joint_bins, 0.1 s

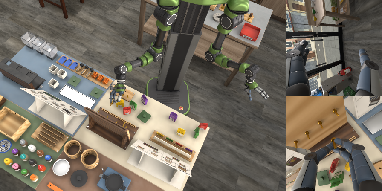R joints 49 -1 109 51 -68 84, 496 -543 1007, 51 -38 -77, -78 -57 -24, 0, tips 0 -6 144, 12 9 147, -12 2 145. L joints 40 -6 127 0 -100 0, 443 522 1060, 67 56 -50, -38 -32 -87, 126, tips 0 75 145, 12 -74 147, -12 -74 147. Torso joints 726. Base. Camera 1331 -444 2602, -49 6 -87, -1 100 8

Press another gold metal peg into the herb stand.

121 127 128 133 139 116 0 128 128 128 128 128 128 128 128 128 128 128 128 128 128 128 255 128 128 128 128 128 128 128 128 128 128 128 128 128
